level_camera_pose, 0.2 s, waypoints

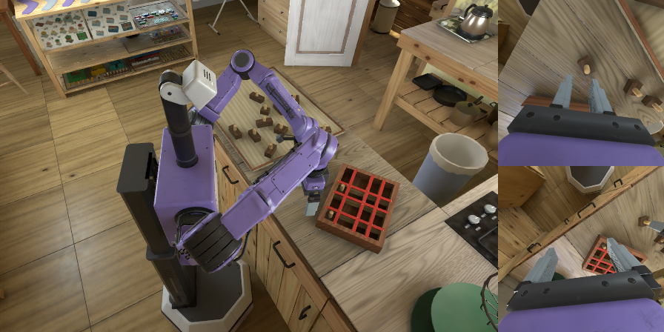R 162 731 522, 0 100 0, -10 0 100, 94. L 199 944 827, 1 100 0, 45 0 89, 34. Base. Camera 1067, 0 75 66, 100 0 0
R540683380500600500490500600094 L550736457501600500545500589034 B500500500

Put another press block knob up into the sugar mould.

L531736490500600500546500589034 B500500499
